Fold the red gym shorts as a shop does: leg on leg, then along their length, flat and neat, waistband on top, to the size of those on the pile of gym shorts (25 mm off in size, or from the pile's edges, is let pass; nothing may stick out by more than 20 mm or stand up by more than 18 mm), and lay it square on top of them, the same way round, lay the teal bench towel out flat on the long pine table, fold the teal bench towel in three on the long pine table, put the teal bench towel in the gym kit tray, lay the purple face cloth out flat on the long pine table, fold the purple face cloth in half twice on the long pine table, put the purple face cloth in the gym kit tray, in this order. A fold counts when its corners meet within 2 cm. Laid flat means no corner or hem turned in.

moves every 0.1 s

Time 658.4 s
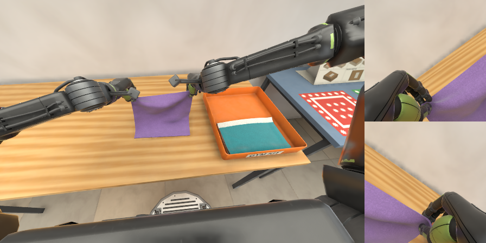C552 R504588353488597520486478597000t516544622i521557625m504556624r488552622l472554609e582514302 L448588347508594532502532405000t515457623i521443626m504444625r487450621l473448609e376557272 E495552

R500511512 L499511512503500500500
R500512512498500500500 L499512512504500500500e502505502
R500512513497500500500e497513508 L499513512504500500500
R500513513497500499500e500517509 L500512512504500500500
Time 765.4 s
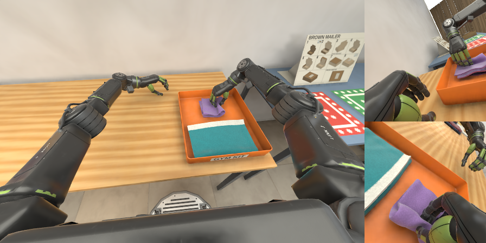C552 R546624374506599492401506491009t518537623i521561625m504561625r487556621l472558609e581567311 L472611390558581508431555453030t515475624i521431625m504430625r487430622l472427609e424573304 E495552

L499498497
hold
hold
hold
hold
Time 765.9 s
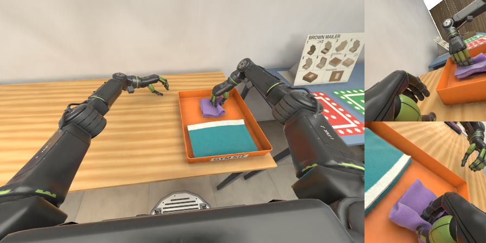C552 R546624374506599492401506491009t518537623i521561625m504561625r487556621l472558609e581567311 L472611390558581508431555453031t515476624i521430625m504430625r487430622l472427609e424573304 E495552

L499499497
L498498496
hold
hold
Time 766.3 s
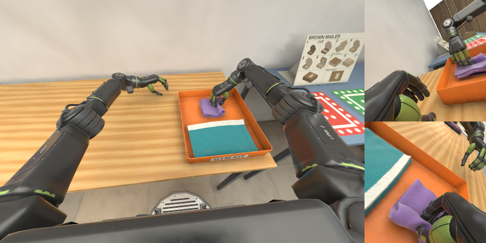C552 R546624374506599492401506491009t518537623i521561625m504561625r487556621l472558609e581567311 L471611389558581509431555453031t515476624i521430625m504430625r487430622l472427609e422573303 E495552

hold
R499495498500500502500
R499491498500499503500 L500499498
R498488498500500504500
R498486498500500505500
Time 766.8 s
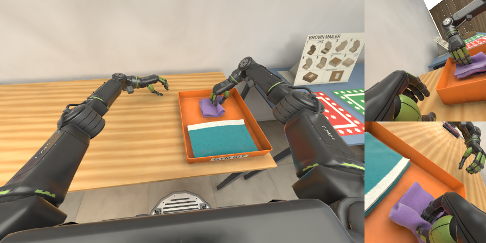C552 R546621374503600492400502491009t518538623i521562625m504561625r487556621l472558609e582566311 L472611390558581508431555453031t515476624i521430625m504430625r487430622l472427609e423573303 E495552

R498484498500500505500
R498483498500500505500
R497484498499500506500t499516494
R496484498499500506500m500495498
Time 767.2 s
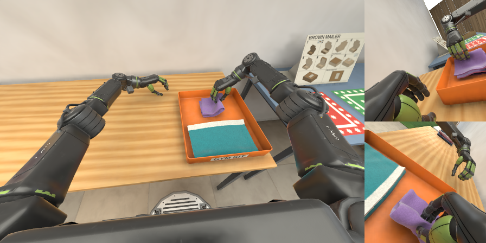C552 R545615374495599491401494491009t519538623i521562625m504561625r487557621l472558609e583565311 L472611390558581508431555453031t515476624i521430625m504430625r487430622l472427609e423573303 E495552

R495483498500500506500
R495482498500500506500
R495483498499500507500e497494501
R495483498499500507500
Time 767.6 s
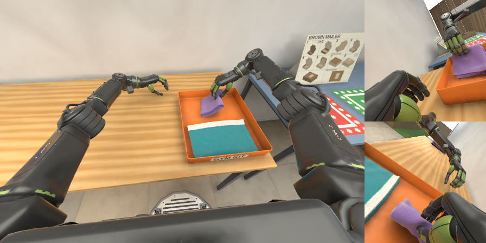C552 R543608374485598490402485491009t519539623i521562626m504561625r487557621l472558609e583564311 L471611390558581509431555453031t515476624i521430625m504430625r487430622l472427609e423573303 E495552

R495483498500500507500
R494484497500500507500
R495485497499500506500
R495485498499500506500
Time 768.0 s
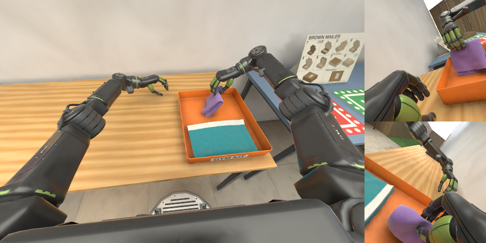C552 R540602374476596489404475491008t519539623i521563626m504561625r487557621l472558609e584563311 L471611390558581508431555453031t515476624i521430625m504430625r487430622l472427609e423573303 E495552

R494485498500500506500
R494487498500500506500
R495488498500500505500
R495489497500500505500
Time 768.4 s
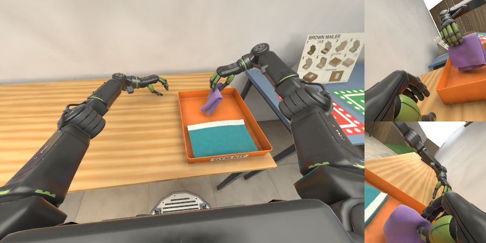C552 R538597374468594489406467491008t519539623i521563626m504562625r487557621l472558609e584562311 L472611390558581508431555453031t515476624i521430625m504430625r487430622l472427609e423573303 E495552

R495489497500500505500
R496491498499500504500
hold
hold
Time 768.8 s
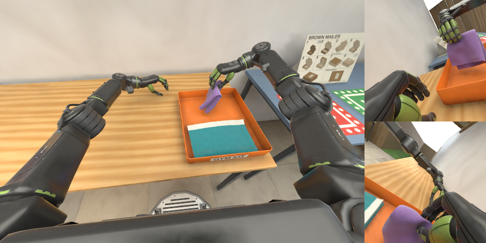C552 R537593373464592488408462492008t519539623i521563626m504562625r487557621l472558609e583562311 L472611390558581508431555453031t515476624i521430625m504430625r487430622l472427609e423573303 E495552

hold
hold
hold
R498498497
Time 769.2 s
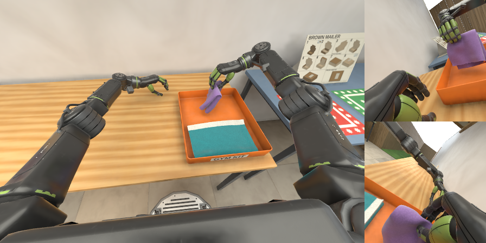C552 R536593373464592488408462492008t519539623i521563626m504562625r487557621l472558609e583562311 L472611390558581508431555453031t515476624i521430625m504430625r487430622l472427609e423573303 E495552

hold
hold
R499499498
hold
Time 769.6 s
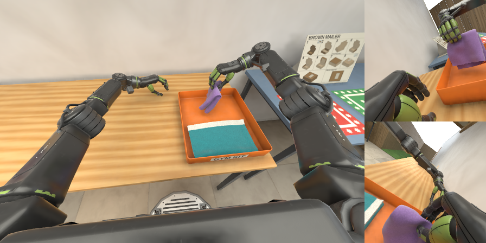C552 R536593373464592488408463492008t519539623i521563626m504562625r487557621l472558609e584562311 L471611390558581508431555453031t515476624i521430625m504430625r487430622l472427609e423573303 E495552

hold
hold
hold
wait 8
R495498499500500501500
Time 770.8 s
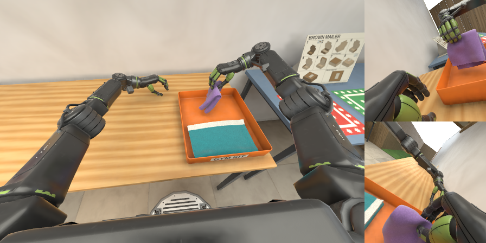C552 R536593373464592488408462492008t519539623i521563626m504562625r487557621l472558609e584562311 L472611390558581508431555453031t515476624i521430625m504430625r487430622l472427609e423573303 E495552

R490497500
R487497500500500502500
R486497500
R484498501500500503500
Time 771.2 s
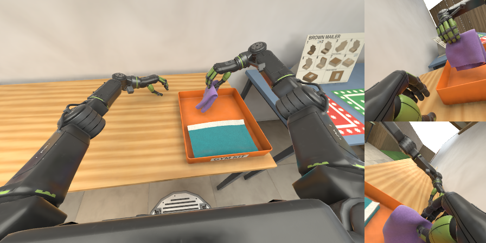C552 R531593374462592487408461492008t519540623i521563626m504562625r487557621l472558609e581563312 L472611390558581508431555453031t515476624i521430625m504430625r487430622l472427609e423573303 E495552

R483498501500500503500
R483499501500500503500
R483499501
R483499501501500503500
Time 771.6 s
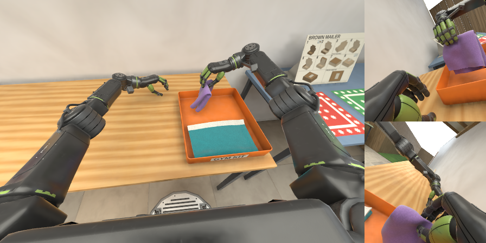C552 R524593375458590487410457492008t519540623i521563626m504562625r487557621l472558609e577564313 L472611390558581508431555453031t515476624i521430625m504430625r487430622l472427609e423573303 E495552

R485500501
R486503500500500502500
R487504500500500502500
R488505500500500502500
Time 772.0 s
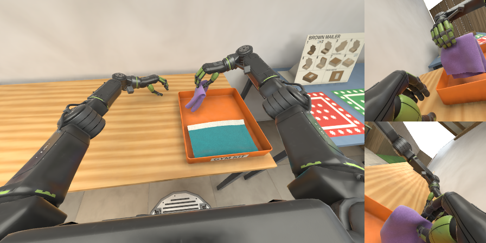C552 R518594376456589487411454491008t519540623i521563626m504562625r487557621l472558609e573565314 L472611390558581508431555453031t515476624i521430625m504430625r487430622l472427609e423573303 E495552

R491504500500501502500
R494502499
hold
hold
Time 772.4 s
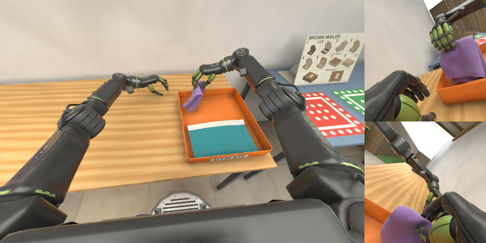C552 R515596376454588487412453492008t519540623i521563626m504562625r487557621l472558609e571566314 L472611390558581508431555453031t515476624i521430625m504430625r487430622l472427609e423573303 E495552

hold
hold
hold
hold
R501501498
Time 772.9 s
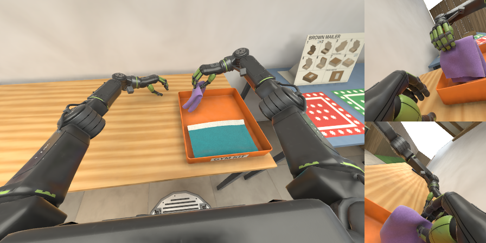C552 R515596376454588488412453492008t519540623i521563626m504562625r487557621l472558609e571566314 L472611390558581508431555453031t515476624i521430625m504430625r487430622l472427609e423573303 E495552

R501504498
R502506498
R503505498
R503505498
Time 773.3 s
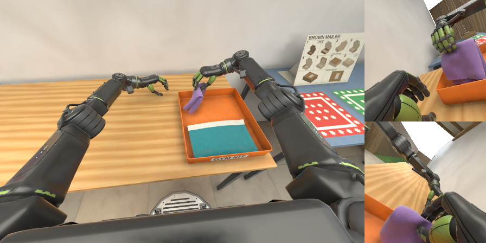C552 R516598377454588487412453492008t519540623i521563626m504562626r487557621l472558609e571567314 L472611390558581508431555453031t515476624i521430625m504430625r487430622l472427609e423573303 E495552

R504505498
R505504498
R506503498500500500500
R508502497500500499500
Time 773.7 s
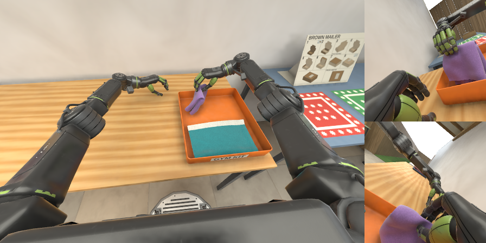C552 R519601377454588487412453492008t519540623i521563626m504562626r487557621l472558609e571567314 L472611390558581508431555453031t515476624i521430625m504430625r487430622l472427609e423573303 E495552

R509502496
R510502496
R510501496500500499500e503496500
R510500496
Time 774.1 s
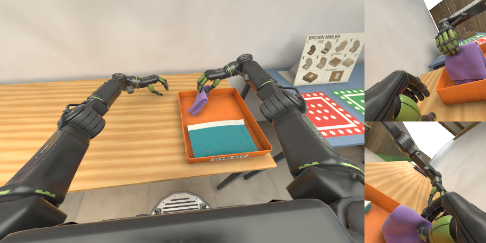C552 R523602376456589487411454492008t519540623i521563626m504562625r487557621l472558609e573567314 L471611390558581508431555453031t515476624i521430625m504430625r487430622l472427609e423573303 E495552

R510499496500500499500
R510500495500499499500
R510500495500500498500
R510499496
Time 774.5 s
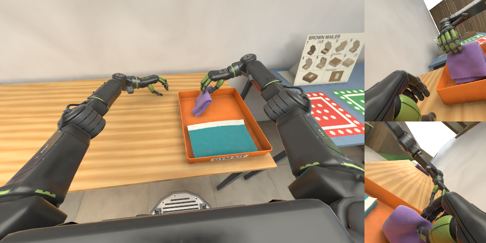C552 R527603375458590487410456492008t519540623i521563626m504562625r487557621l472558609e576567313 L472611390558581508431555453031t515476624i521430625m504430625r487430622l472427609e423573303 E495552

R511499496501500499500
R510499496501500499500
R510500496500500498500
R510500496500500498500
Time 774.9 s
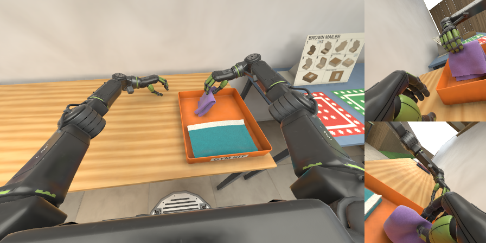C552 R532603374460591488409459492008t519540623i521563626m504562625r487557621l472558609e579567312 L472611390558581508431555453031t515476624i521430625m504430625r487430622l472427609e423573303 E495552

R509499496500500498500
R509499496500500498500
R509500497500500498500
R509500497
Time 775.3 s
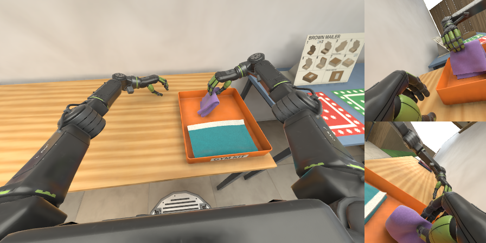C552 R537604374462592488408461492008t519539623i521563626m504562625r487557621l472558609e581566311 L472611390558581508431555453031t515476624i521430625m504430625r487430622l472427609e423573303 E495552

R508500497500500498500
R508499497
R507499496501500498500
R507499497
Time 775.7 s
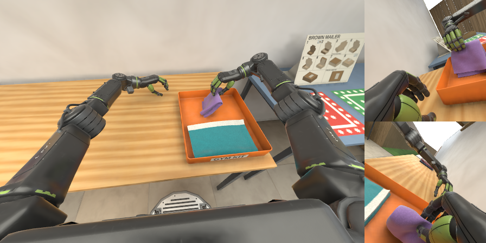C552 R541604373465593488407464492008t519539623i521563626m504562625r487557621l472558609e583566310 L472611390558581508431555453031t515476624i521430625m504430625r487430622l472427609e423573303 E495552

R506500497500500499500
R505500497500500499500
R504500497500500498500
hold
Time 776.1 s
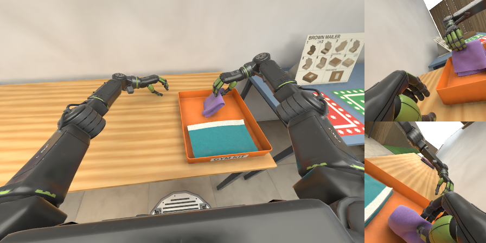C552 R543605373467593488407465492008t519539623i521563626m504562625r487557621l472558609e584566310 L471611390558581508431555453031t515476624i521430625m504430625r487430622l472427609e423573303 E495552

R500498498
hold
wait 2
R501500498
R503501498500500499500
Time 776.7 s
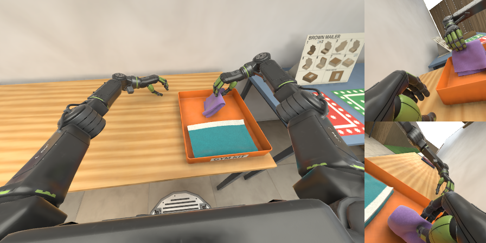C552 R544605373467594488406466492008t519539623i521563626m504562625r487557621l472558609e583566310 L472611390558581508431555453031t515476624i521430625m504430625r487430622l472427609e423573303 E495552

R505503498500500498500
R506503498501500497500
R506504498
R506505498500500497500
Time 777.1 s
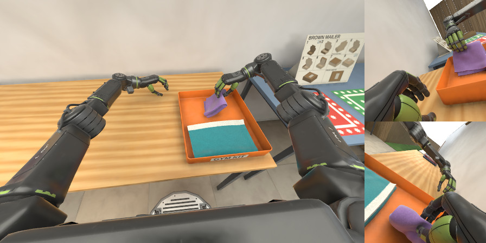C552 R547607373470595489405469492008t519539623i521563626m504562625r487557621l472558609e584566310 L472611390558581508431555453031t515476624i521430625m504430625r487430622l472427609e423573303 E495552

R506505498500500497500
R506505499501500497500
R506506499501500497500
R506507498500500496500
